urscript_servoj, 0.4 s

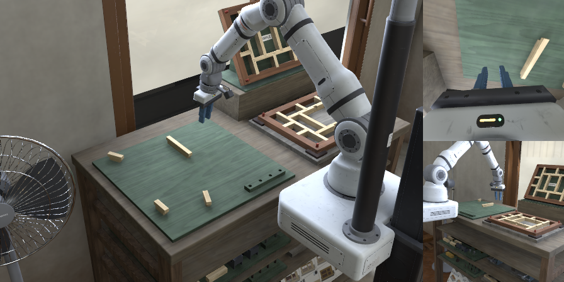R joints -4 42 95 2 32 -13, 716 42 101, 15 3 -99, -26 97 -1, 26. Torso joints 588. Camera -490 996 996, 65 -53 -54, -63 -78 1
servoj([-0.0624, 0.7320, 1.6605, 0.0343, 0.5598, -0.2286])
rq_move(194)
set_torso([0.588])

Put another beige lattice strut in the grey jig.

servoj([-0.2206, 0.7904, 1.5401, 0.0094, 0.5864, -0.1151])
